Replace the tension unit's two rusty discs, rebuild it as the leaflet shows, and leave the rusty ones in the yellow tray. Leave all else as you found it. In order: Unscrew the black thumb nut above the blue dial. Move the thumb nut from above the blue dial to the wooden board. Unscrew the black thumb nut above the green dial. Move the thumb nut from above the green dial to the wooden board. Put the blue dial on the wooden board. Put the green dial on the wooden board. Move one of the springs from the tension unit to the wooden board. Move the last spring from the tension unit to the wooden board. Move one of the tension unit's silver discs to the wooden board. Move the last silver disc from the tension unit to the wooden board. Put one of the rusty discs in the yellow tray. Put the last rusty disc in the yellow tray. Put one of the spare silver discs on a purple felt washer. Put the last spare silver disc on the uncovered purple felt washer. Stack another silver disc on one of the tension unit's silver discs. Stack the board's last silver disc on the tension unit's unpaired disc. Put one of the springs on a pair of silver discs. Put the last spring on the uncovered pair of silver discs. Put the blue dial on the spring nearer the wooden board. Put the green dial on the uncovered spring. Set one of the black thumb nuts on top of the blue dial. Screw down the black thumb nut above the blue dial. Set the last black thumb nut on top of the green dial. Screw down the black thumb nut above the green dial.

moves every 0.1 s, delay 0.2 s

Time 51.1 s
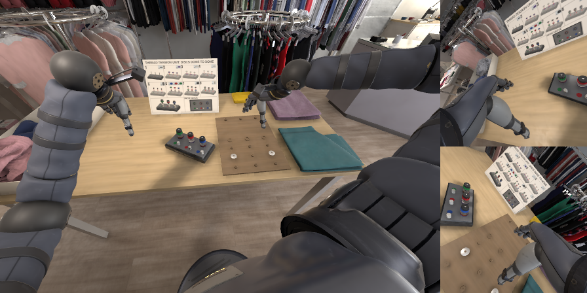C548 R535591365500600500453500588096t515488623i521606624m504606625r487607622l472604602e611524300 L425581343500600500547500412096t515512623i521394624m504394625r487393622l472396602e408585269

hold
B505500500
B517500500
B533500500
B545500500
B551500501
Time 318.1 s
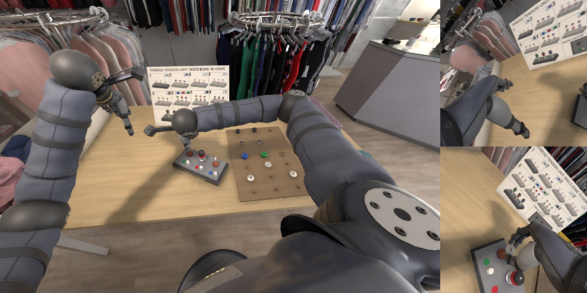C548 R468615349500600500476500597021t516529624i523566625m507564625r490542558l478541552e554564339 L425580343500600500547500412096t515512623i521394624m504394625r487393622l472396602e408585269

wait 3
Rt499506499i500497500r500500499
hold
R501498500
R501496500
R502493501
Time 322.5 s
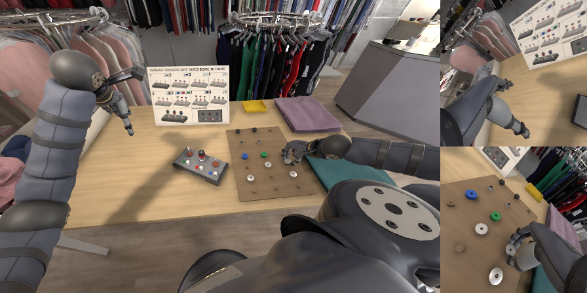C548 R576631342500600500476500597020t515528624i524565625m506562625r490541561l479540555e631549264 L425580343500600500547500412096t515512623i521394624m504394625r487393622l472396602e407585269

Rt501505499m500498500
hold
hold
R500500499
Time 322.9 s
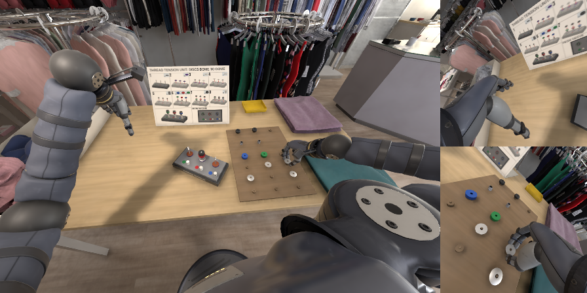C548 R575631342500600500476500597020t515529624i524565625m506563625r490541561l479540555e631549264 L425580343500600500547500412096t515512623i521394624m504394625r487393622l472396602e407585269

R501501498t501504499
hold
R501501499
Rm500499499
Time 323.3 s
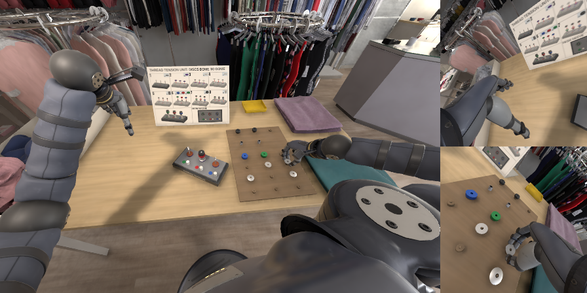C548 R576631341500600500476500597020t515529624i524565625m506562625r490541560l479540555e631549263 L425580343500600500547500412096t515512623i521394624m504394625r487393622l472396602e407585269

hold
hold
Ri499497499
Rt501505499
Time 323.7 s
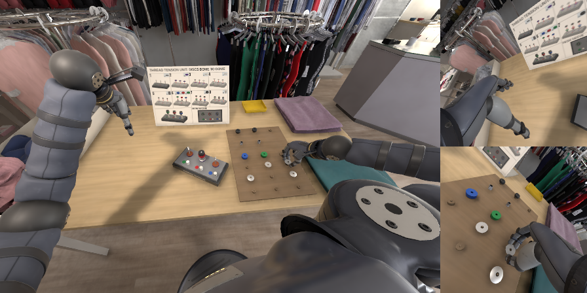C548 R576632341500600500476500597020t515529624i524565625m506562625r490541560l479540555e631549263 L425580343500600500547500412096t515512623i521394624m504394625r487393622l472396602e407585269

hold
hold
Rt500506499
Rr500501499
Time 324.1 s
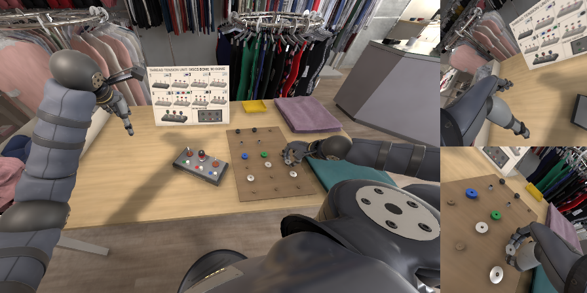C548 R576632341500600500476500597020t515529624i524565625m506562625r490541560l479540555e631549263 L425580343500600500547500412096t515512623i521394624m504394625r487393622l472396602e407585269

R499502499
R500503499
R500503499
R501502500t501504499
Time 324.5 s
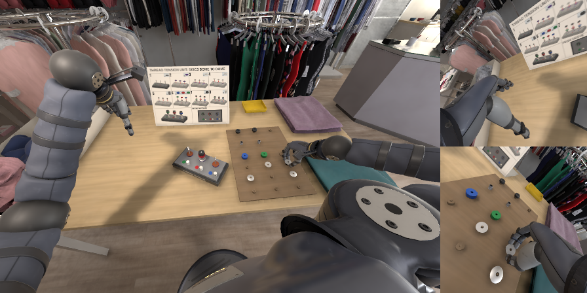C548 R576632341500600500476500597020t515529625i524565625m506563625r490542560l479540555e631550263 L425580343500600500547500412096t515512623i521394624m504394625r487393622l472396602e407585269

R500501500
Rr500500501
hold
Rt501505499
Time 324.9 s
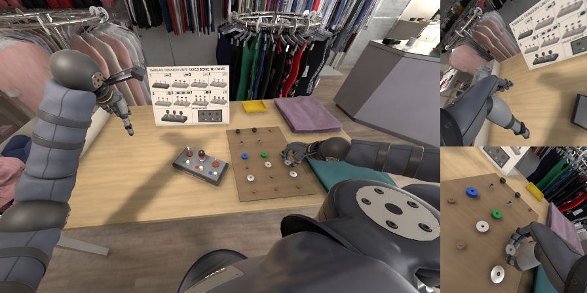C548 R576633341500600500476500597020t515529625i524565625m506563625r490542560l479540555e631550264 L425580343500600500547500412096t515512623i521394624m504394625r487393622l472396602e407585269

hold
Rr500500499
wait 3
Rt500503499i500498500
Rt500501500i500499500m500499500
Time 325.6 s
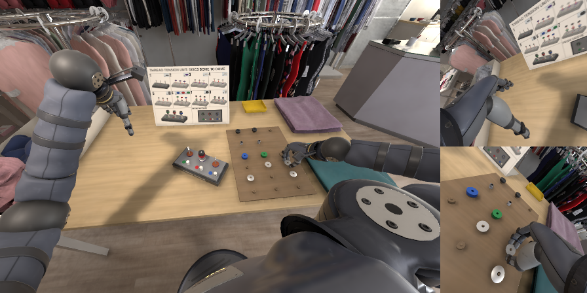C548 R576633341500600500476500597020t515529624i524565625m506563625r490542560l479540554e631550263 L425580343500600500547500412096t515512623i521394624m504394625r487393622l472396602e407585269

Rt500499500i500501500m500501500
Rt500497500i500503500m500503500
Rt500497500m500503500
hold
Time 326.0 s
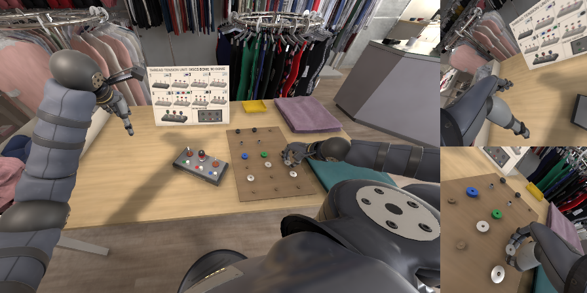C548 R576633341500600500476500597022t515528625i524566625m506563625r490542560l479540554e631550263 L425580343500600500547500412096t515512623i521394624m504394625r487393622l472396602e407585269

Ri500499500m500503500r500500502l500500502
Ri500499500r500498503
Rt500495500i500504500m500506500r500498503
Rr500499503l500500502
hold
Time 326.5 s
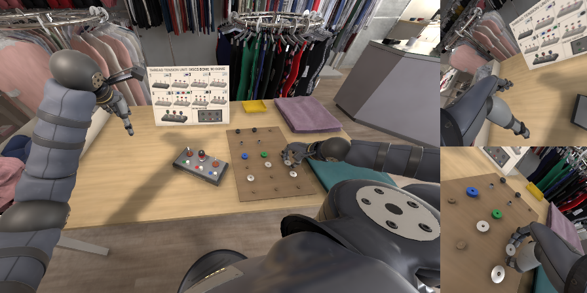C548 R576633341500600500476500597027t515525625i524568625m506568625r490541562l478540556e631550264 L425580343500600500547500412096t515512623i521394624m504394625r487393622l472396602e407585269

Ri500502500r500500502
Rr500500502l500499501
Rl501499502
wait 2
R500497500
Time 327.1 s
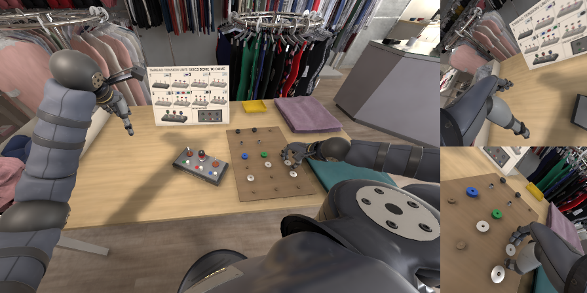C548 R576633341500600500476500597037t515521625i524573625m506572625r490540566l479539559e631550264 L425580343500600500547500412096t515512623i521394624m504394625r487393622l472396602e407585269

R500494499
R500489499
R498485501m500501500
R495481502
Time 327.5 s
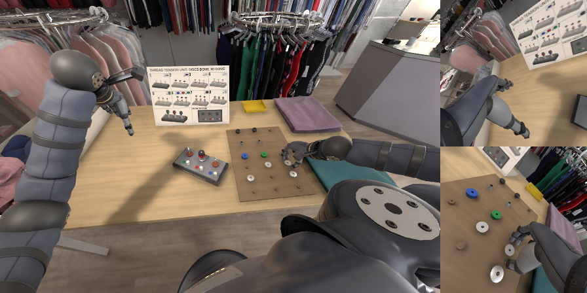C548 R576631341500600500476500597037t515521625i524573625m506572625r490540566l479539560e631549263 L425580343500600500547500412096t515512623i521394624m504394625r487393622l472396602e407585269

R491479503t500497500i500503500m500504500
R480481505
R469484507t500496500i500503500m500503500
R462485509t501495500i500504500m500504500
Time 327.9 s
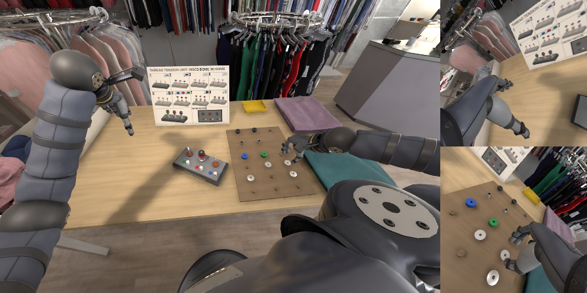C548 R573623342500600500476500597041t515519625i524575625m506575625r490540566l479539560e631547262 L425580344500600500547500412096t515512623i521394624m504394625r487393622l472396602e407585269

R458485508t501497500
R458486507t500494500i500506500m500506500
R458487505t500497500i500503500m500503500
R457487503t500493500i500506500m500506500
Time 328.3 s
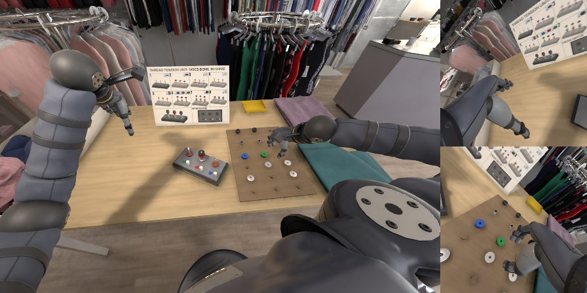C548 R556616345500600500476500597050t515515625i524579625m506579625r490540566l479539560e629551276 L425580343500600500547500412096t515512623i521394624m504394625r487393622l472396602e407585269

R456488501t500497500i500503500m500503500
R455490499t500493500i500508500m500507500
R454492497t500497500i500504500m500503500e469507549
R454494495t500491500i500509500m500509500e464504547
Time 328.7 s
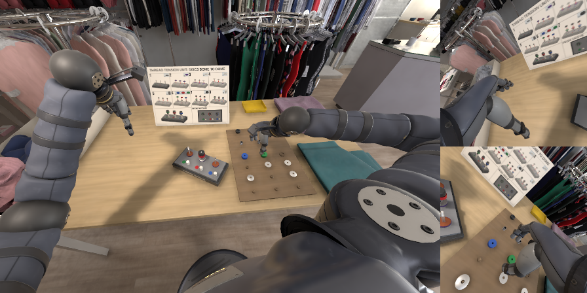C548 R537611346500600500476500597061t515509625i524585625m506585625r490540566l479539560e622556296 L425580343500600500547500412096t515512623i521394624m504394625r487393622l472396602e407585269

R455495493t500495500i500503500m500504500
R456498489t500489500i499509500m500510500
R458500486t500495500i499504500m500505500
R464500486t500492499i499506500m500509500
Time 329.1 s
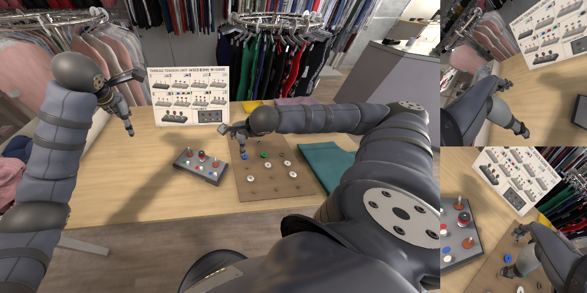C548 R516609344500600500476500597077t515501625i524593626m506593625r490540566l479539560e606559316 L425581343500600500547500412096t515512623i521394624m504394625r487393622l472396602e407585269

R470500487i500506499e465501522
R476500489t500494499i500507499m500506500
R481500491
R488501494t500497499i500502499m500503500
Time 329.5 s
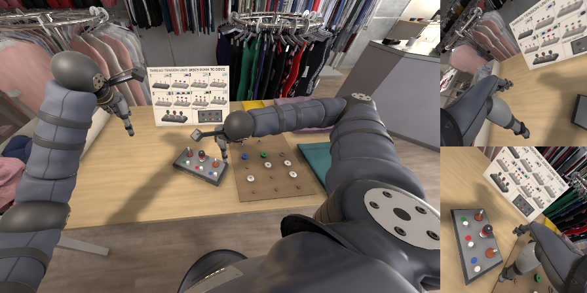C548 R501609338500600500476500597096t515491624i523602625m506603625r490540566l479539560e589561329 L425581343500600500547500412096t515512623i521394624m504394625r487393622l472396602e408585269

R494501497
R497500498
hold
R500500500
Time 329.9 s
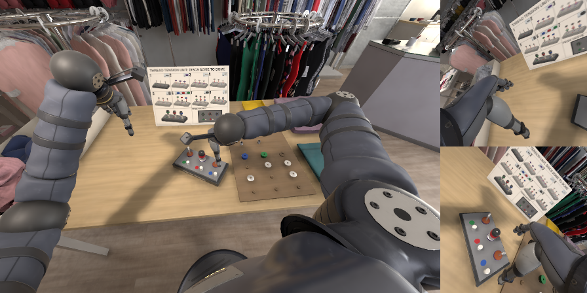C548 R496609336500600500476500597096t515488623i523605624m506606625r490540566l479539560e581561333 L425580343500600500547500412096t515512623i521394624m504394625r487393622l472396602e408585269

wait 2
Rm500498500
Ri497500500m499481499
Ri494500500m498456485
Ri493500500m499446462
Ri495500500m501461457
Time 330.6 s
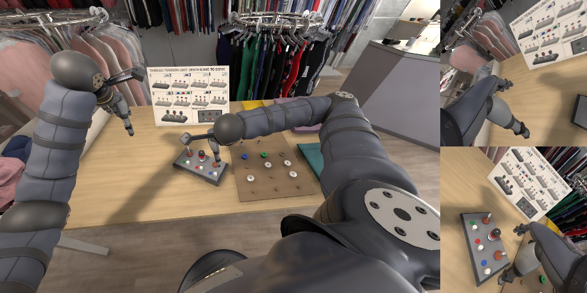C548 R496609336500600500476500597096t515488623i523606624m506600625r490540566l479539560e581562333 L425580343500600500547500412096t515512623i521394624m504394625r487393622l472396602e407585269

Rm501484470
Rm501496488
Rm501499494
Rt500503501i500499500m500500496
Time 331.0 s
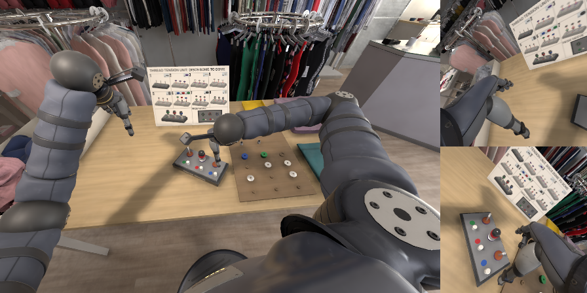C548 R496609336500600500476500597073t515487623i516606624m506544581r490540566l479539560e581562333 L425580343500600500547500412096t515512623i521394624m504394625r487393622l472396602e407585269

R500501500t500507502i499495502m500500497
R500503500t500507501
R500505500t500513500i500488501
R501506500t500510498i500488499
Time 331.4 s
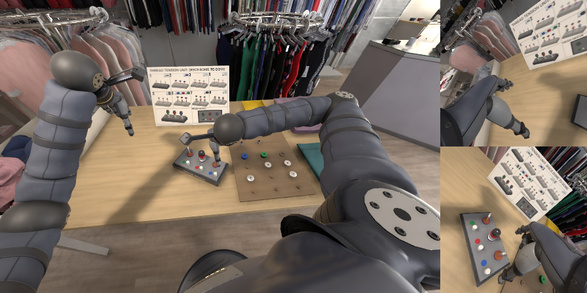C548 R496609336500600500476500597068t515490624i515604624m506544575r490540566l479539560e581562333 L425580343500600500547500412096t515512623i521394624m504394625r487393622l472396602e407585269

R501507500t500503501i500495501m500500499r500501499l500500499
R500507499t500501500i500499500m500499500r500501500l500499500
R500507499t500506496i500492491m500499500
R500507500t500510488i500491489m500500501
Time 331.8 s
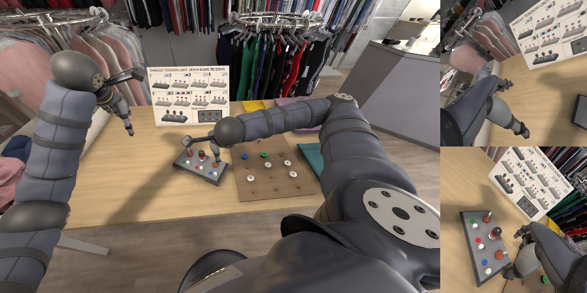C548 R497612336500600500476500597050t515502624i515591625m506544574r490540566l479539559e581563333 L425580343500600500547500412096t515512623i521394624m504394625r487393622l472396602e407585269

R500508500t501512483i501490483m500501500
R500509500t501510487i502490490l500501500
R500508500t499503497i500500499
R500506500t499502499i500499500m500500498r500500498l500501498
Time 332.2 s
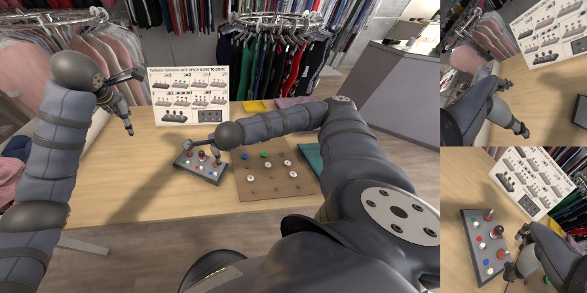C548 R497615336500600500476500597034t516513613i515581613m506543575r490541566l479538560e581565333 L425580343500600500547500412096t515512623i521394624m504394625r487393622l472396602e408585269

R500504499t500504498i500499498m500499500r500499500l500499500
Rt501501498m500500501l500500501
Rt501503499i500498499m500500501r500500501l500500501
Rt500500499i500498499
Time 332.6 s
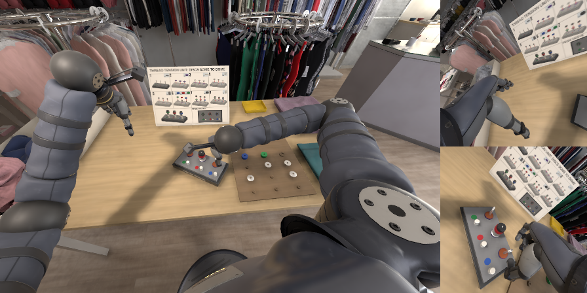C548 R497618336500600500476500597026t515518608i516576609m506544573r490540565l479539559e581566332 L425580343500600500547500412096t515512623i521394624m504394625r487393622l472396602e407585269

Rt500503499i500496499m500500497r500501498l500500498
Rt500503499i500496499r500500497l501500497
Ri500497499m500500497r500500497
Rt500498500i500500501m500500502r500500502l500500502
Rt501499501i500502501r500500502l500500502
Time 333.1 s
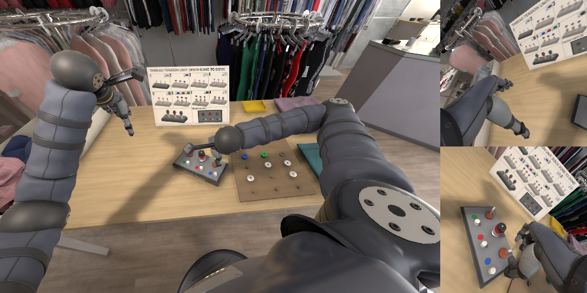C548 R497618335500600500476500597021t516522606i517571607m506544572r490541564l479539558e581566332 L425580343500600500547500412096t515512623i521394624m504394625r487393622l472396602e407585269

Rr500500502
hold
R500501500500499500500
R500502500500497500500
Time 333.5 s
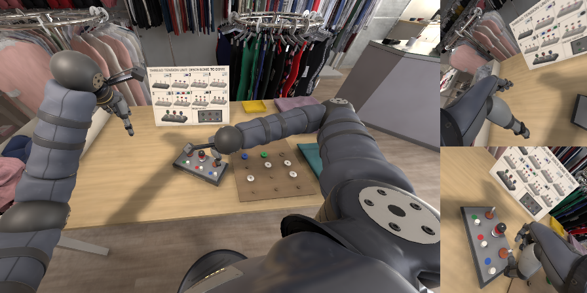C548 R497618335500600500476500597021t517522607i517572608m506544574r490540566l479539559e581566332 L425580343500600500547500412096t515512623i521394624m504394625r487393622l472396602e407585269

R500502500500496500500
R501502500500496500500
R501502500500497500500
R501502500500497500500
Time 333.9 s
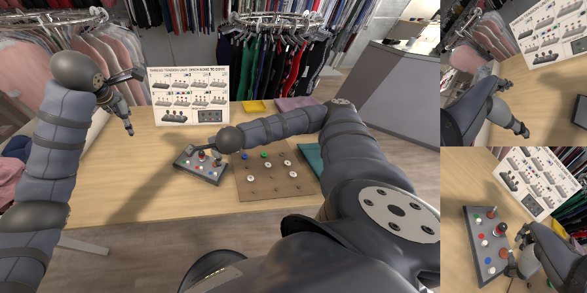C548 R497619336500600500471500596021t517522607i517572608m506544574r490540566l479539559e582566332 L425580343500600500547500412096t515512623i521394624m504394625r487393622l472396602e407585269

R500502500500496500500
R500502501500496500500
R501503501500496500500
R501503500500496500500
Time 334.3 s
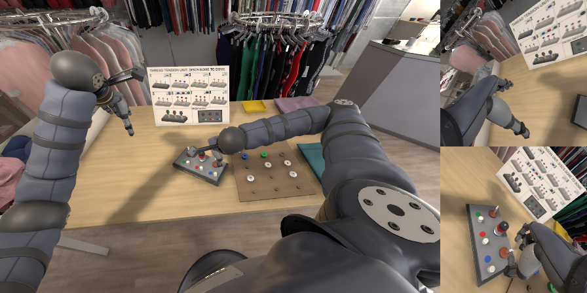C548 R497620336500600500466500594021t517522607i517572608m506544574r490540566l479539559e584566331 L425580343500600500547500412096t515512623i521394624m504394625r487393622l472396602e407585269

R500502499500496500500
R500502500500496500500
R500503500500496500500
R500504500500497500500e503498499
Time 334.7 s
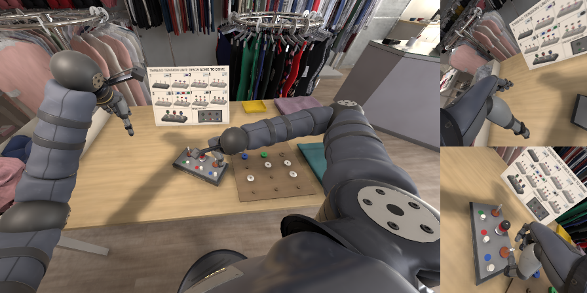C548 R497621336500600500460500592021t517522607i517572608m506544574r490540566l479539559e586566330 L425580343500600500547500412096t515512623i521394624m504394625r487393622l472396602e407585269

R500506500e501499500
R500508500e500502500
R499508499
R500508499
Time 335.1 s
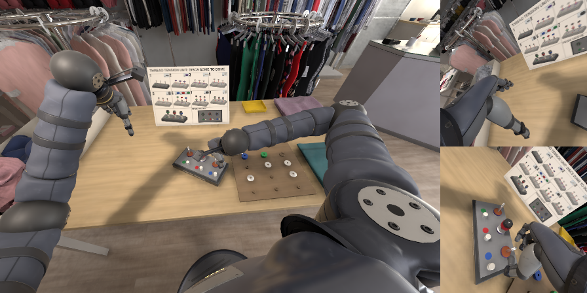C548 R497623336500600500457500590021t517522607i517572608m506544574r490540566l479539559e587566330 L425580343500600500547500412096t515512623i521394624m504394625r487393622l472396602e407585269

R501508499
R500508500i500499500
R500508500
R500508500
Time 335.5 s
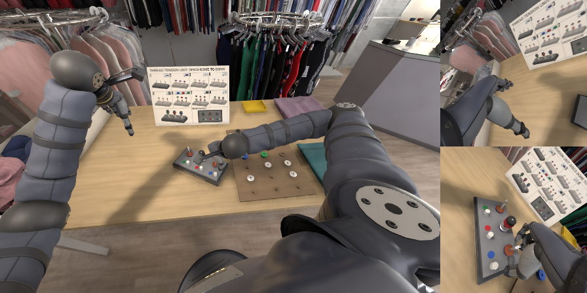C548 R497627336500600500457500590021t517522607i517572608m506544574r490540566l479539559e587568329 L425580343500600500547500412096t515512623i521394624m504394625r487393622l472396602e407585269

R500507500
R500505500
hold
hold
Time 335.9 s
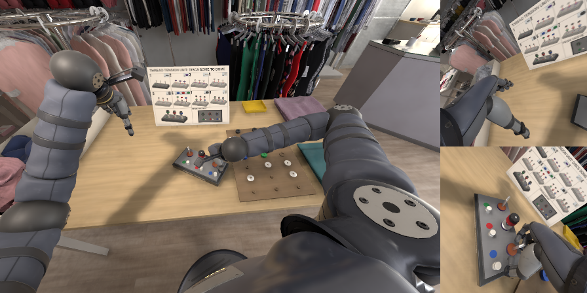C548 R497630336500600500457500590021t517522607i517572608m506544574r490540566l479539559e587569329 L425580343500600500547500412096t515512623i521394624m504394625r487393622l472396602e408585269

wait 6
Rt500501500i500499500
Rt500503499i500498499m500500498r500500498l500500499
Rt500501500i500499500m500500501r499500500l500500501
Rt500502499i500498499m500500499r500500499l500500499
Rt499500500i500500501m500500501r500500501l500500501
Rt500502500i500498500m500500499r500500499l500500499
Ri500499501m500500501r500500501l500500501
Ri500498500m500499500r499500500l501500500
Ri500500501m500500501r500500501l500500501
Ri500501500
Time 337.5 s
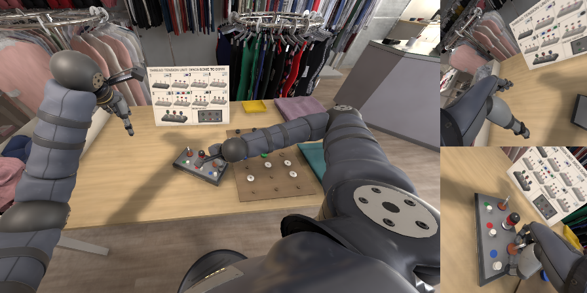C548 R497631336500600500457500590016t517525606i517568608m506543574r490540565l479539559e587570329 L425580343500600500547500412096t515512623i521394624m504394625r487393622l472396602e407585269

Ri500501500
hold
Ri500499500
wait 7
R500500500502500501500
R500500500504500502500
hold
R500500500501500501500
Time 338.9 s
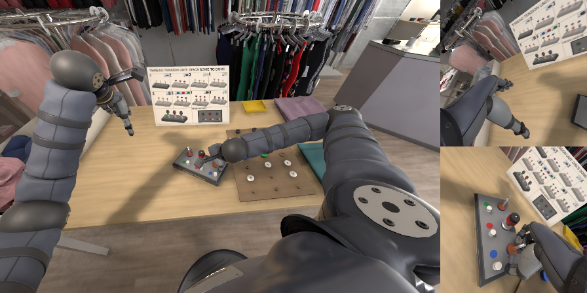C548 R497631336500600501457499590015t517526606i517568608m506544574r490540566l478539560e587570329 L425580343500600500547500412096t515512623i521394624m504394625r487393622l472396602e408585269

R500500500
hold
hold
hold
